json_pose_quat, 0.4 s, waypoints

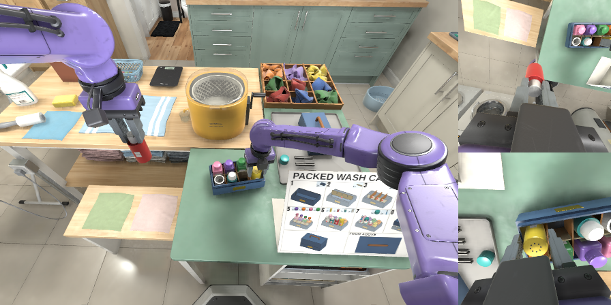R 551 -104 79, 0 0 -100, -18 98 0, 47. L 446 220 392, 0 0 -100, 0 -100 0, 23. Base. Head 0 52. Camera 125 0 740, 62 0 -79, 0 -100 0
{"right": {"position": [0.551, -0.104, 0.079], "rotation": [0.000, -0.093, 0.996, -0.001], "gripper": 0.047}, "left": {"position": [0.446, 0.220, 0.392], "rotation": [0.000, -1.000, -0.001, -0.001], "gripper": 0.023}, "base": [0.000, 0.000, 0.000], "head": [0.000, 0.907]}

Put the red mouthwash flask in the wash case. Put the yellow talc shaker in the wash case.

{"right": {"position": [0.551, -0.104, 0.104], "rotation": [0.002, -0.091, 0.996, -0.001]}, "left": {"position": [0.447, 0.219, 0.392], "rotation": [0.000, -1.000, 0.002, 0.001], "gripper": 0.000}, "head": [0.002, 0.908]}
